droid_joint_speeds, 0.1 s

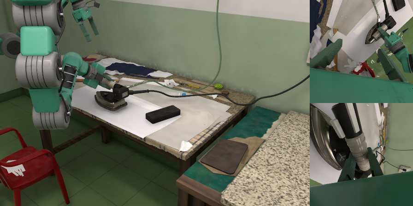R joints -43 -29 27 105 113 86 -65, 423 -53 897, 76 -16 -63, 63 -2 77, 31. L joints -12 -20 85 68 125 157 -108, 451 89 1116, 21 -25 -94, -86 -51 -6, 104. Torso joints 323. Camera -467 -1042 1449, 70 56 -44, 63 -78 0

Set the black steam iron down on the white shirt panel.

[0.00, 0.03, -0.05, -0.08, 0.01, -0.09, 0.11, 1.00, 0.01, 0.00, 0.01, -0.01, 0.00, 0.00, -0.01, 0.00, 0.000]
